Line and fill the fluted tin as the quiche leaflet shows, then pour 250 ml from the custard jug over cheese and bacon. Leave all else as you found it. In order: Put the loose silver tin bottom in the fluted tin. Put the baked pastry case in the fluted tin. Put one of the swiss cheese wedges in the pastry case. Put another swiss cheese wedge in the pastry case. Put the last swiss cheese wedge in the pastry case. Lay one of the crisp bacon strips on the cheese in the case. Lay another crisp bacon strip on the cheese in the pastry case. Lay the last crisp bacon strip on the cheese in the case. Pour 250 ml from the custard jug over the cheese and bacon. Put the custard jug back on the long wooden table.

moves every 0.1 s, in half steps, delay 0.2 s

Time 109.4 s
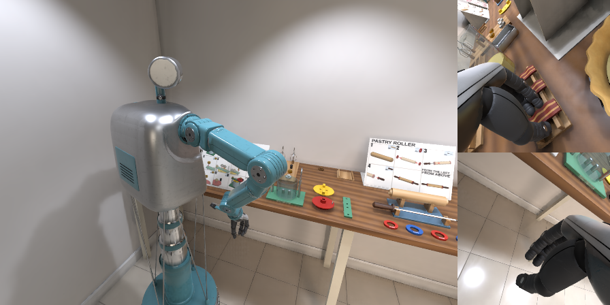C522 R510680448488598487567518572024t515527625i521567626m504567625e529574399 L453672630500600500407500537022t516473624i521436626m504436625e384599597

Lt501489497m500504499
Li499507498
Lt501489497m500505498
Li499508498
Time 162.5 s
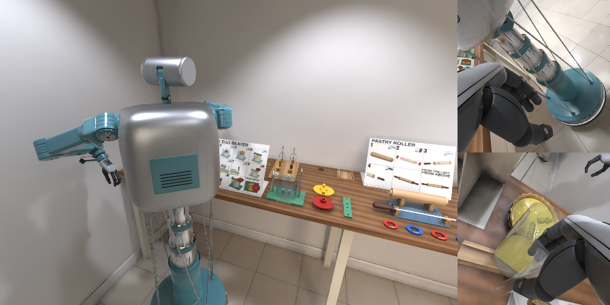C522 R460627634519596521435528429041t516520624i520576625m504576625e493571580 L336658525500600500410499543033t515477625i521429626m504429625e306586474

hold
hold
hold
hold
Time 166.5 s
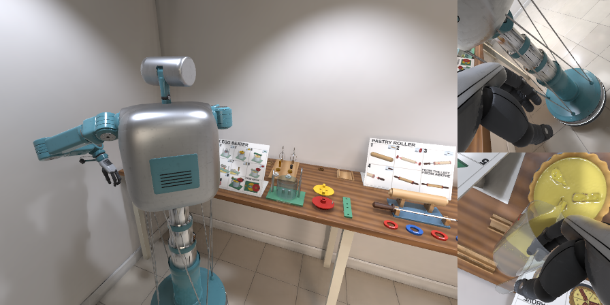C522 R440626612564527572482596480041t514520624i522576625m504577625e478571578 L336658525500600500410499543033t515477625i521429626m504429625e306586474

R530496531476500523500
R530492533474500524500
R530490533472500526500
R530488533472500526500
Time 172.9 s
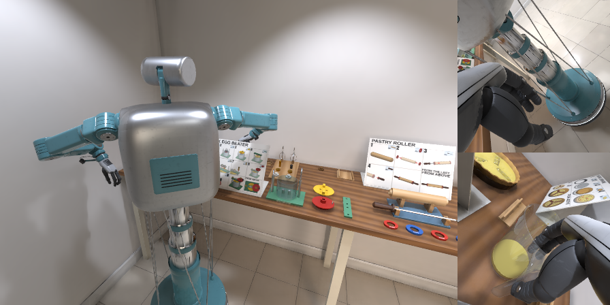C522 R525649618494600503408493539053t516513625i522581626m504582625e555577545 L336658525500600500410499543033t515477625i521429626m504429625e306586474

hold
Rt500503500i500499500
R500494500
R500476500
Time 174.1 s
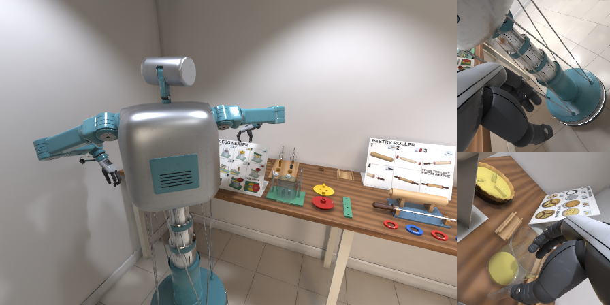C522 R528627610494600504408493539054t515512625i521581626m504582625e562565536 L336658525500600500410499543033t515477625i521429626m504429625e306586474

R508472473
hold
hold
R500500500
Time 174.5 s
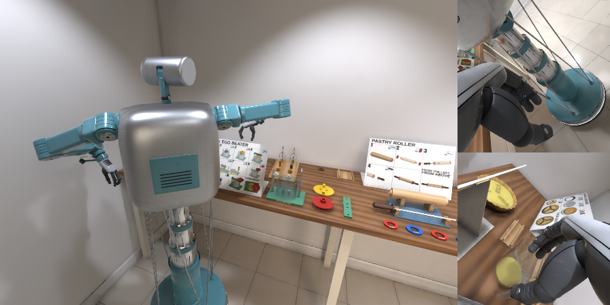C522 R530618602494600504408493539054t515512625i521581626m504582625e565555526 L336658525500600500410499543033t515477625i521429626m504429625e306586474

hold
hold
hold
hold
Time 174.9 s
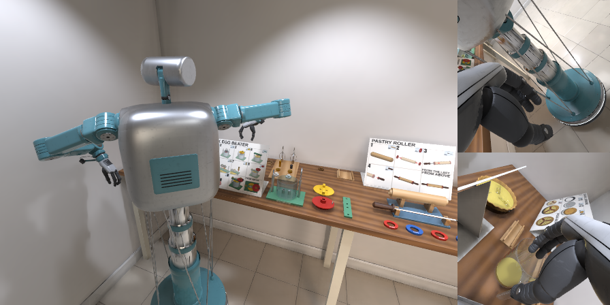C522 R530618602494600503408493539054t515512625i521581626m504582625e565555526 L336658525500600500410499543033t515477625i521429626m504429625e306586474

hold
hold
hold
hold
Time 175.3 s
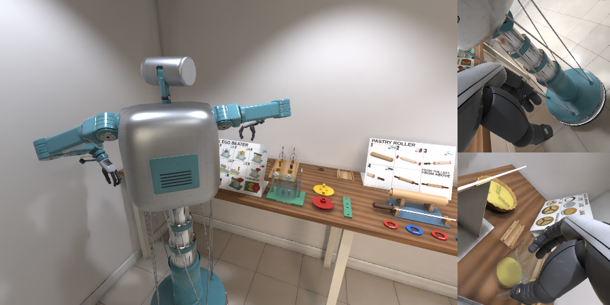C522 R530618602494600503408493539054t515512625i521581626m504582625e565555526 L336658525500600500410499543033t515477625i521429626m504429625e306586474

hold
hold
hold
hold
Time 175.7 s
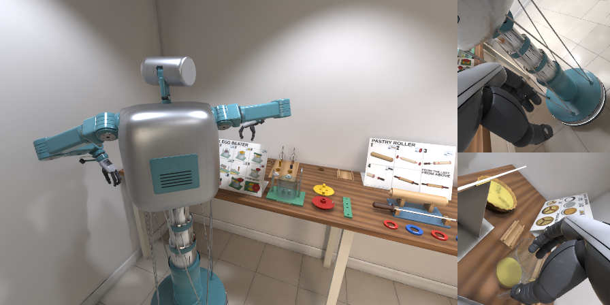C522 R530618602494600503408493539054t515512625i521581626m504582625e565555526 L336658525500600500410499543033t515477625i521429626m504429625e306586474

hold
hold
hold
hold
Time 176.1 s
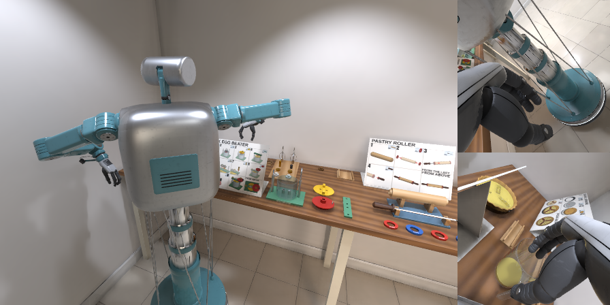C522 R530618602494600503408493539054t515512625i521581626m504582625e565555526 L336658525500600500410499543033t515477625i521429626m504429625e306586474

hold
hold
hold
hold
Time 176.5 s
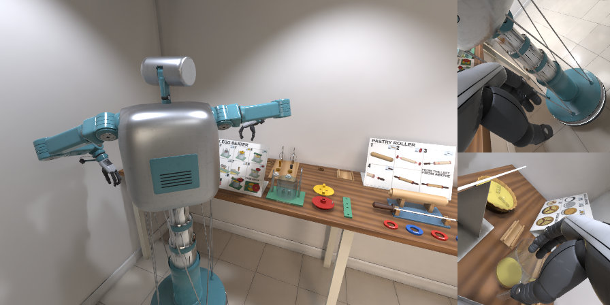C522 R530618602494600503408493539054t515512625i521581626m504582625e565555526 L336658525500600500410499543033t515477625i521429626m504429625e306586474

hold
hold
hold
hold
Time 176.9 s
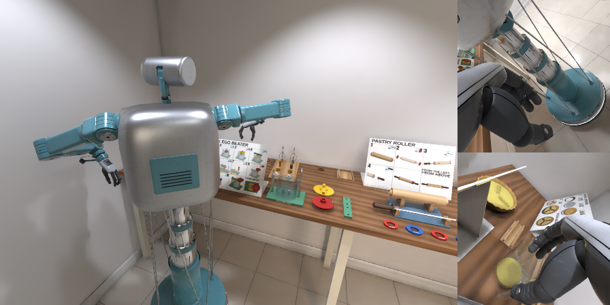C522 R530618602494600503408493539054t515512625i521581626m504582625e565555526 L336658525500600500410499543033t515477625i521429626m504429625e306586474

hold
hold
hold
hold
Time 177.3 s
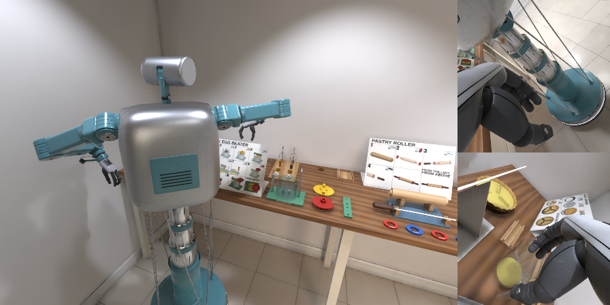C522 R530618602494600503408493539054t515512625i521581626m504582625e565555526 L336658525500600500410499543033t515477625i521429626m504429625e306586474

hold
hold
hold
hold
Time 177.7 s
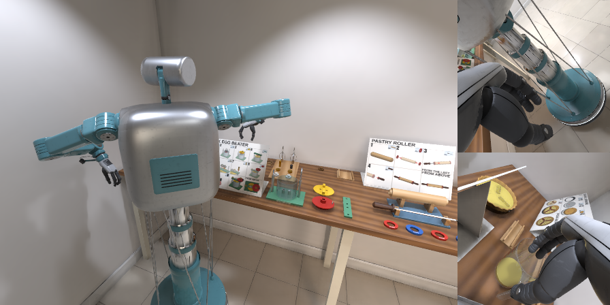C522 R530618602494600503408493539054t515512625i521581626m504582625e565555526 L336658525500600500410499543033t515477625i521429626m504429625e306586474

hold
hold
hold
hold
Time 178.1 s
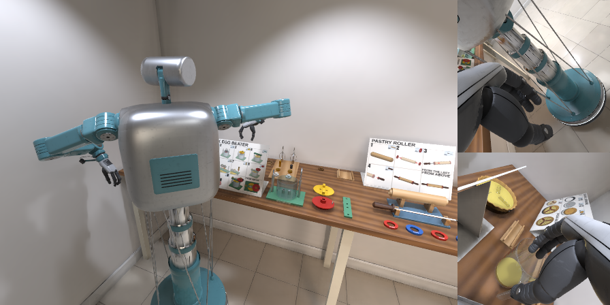C522 R530618602494600503408493539054t515512625i521581626m504582625e565555526 L336658525500600500410499543033t515477625i521429626m504429625e306586474

hold
hold
hold
hold
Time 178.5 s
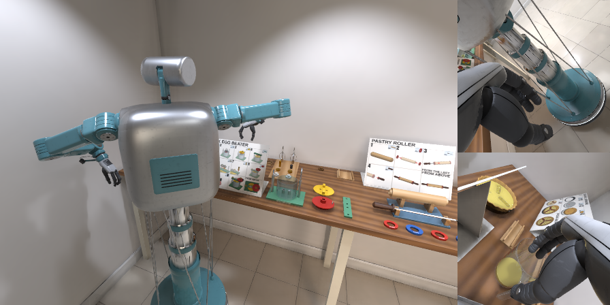C522 R530618602494600503408493539054t515512625i521581626m504582625e565555526 L336658525500600500410499543033t515477625i521429626m504429625e306586474

done
